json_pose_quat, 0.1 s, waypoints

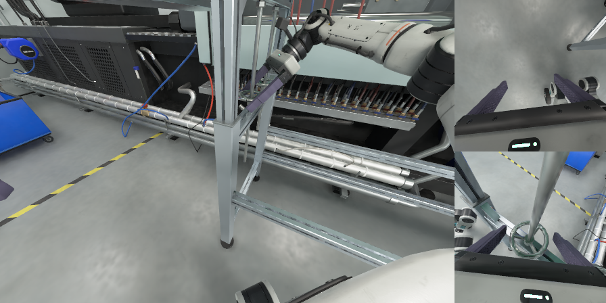R 613 -264 801, 17 65 -74, 97 -26 0, 128. L 416 348 788, 0 0 -100, 0 -100 0, 128. Camera 150 -28 1001, 72 -25 -65, -33 -94 0
{"right": {"position": [0.613, -0.264, 0.801], "rotation": [0.222, -0.738, -0.568, -0.288], "gripper": 0.128}, "left": {"position": [0.416, 0.348, 0.788], "rotation": [0.000, -1.000, 0.000, 0.000], "gripper": 0.128}}

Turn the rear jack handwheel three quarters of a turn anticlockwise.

{"right": {"position": [0.609, -0.277, 0.801], "rotation": [0.220, -0.741, -0.565, -0.287]}, "left": {"position": [0.416, 0.348, 0.789]}}
